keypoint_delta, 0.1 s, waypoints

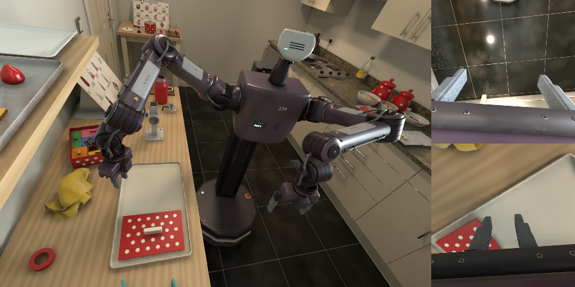R -233 620 445, 0 100 1, 23 -1 97, 34. L 356 595 376, 0 100 0, 100 0 2, 110. Base. Camera 739, 11 66 75, 99 -17 0

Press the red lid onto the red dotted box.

R553501453508500499492501502 L500500500500500500500500500 B500500501
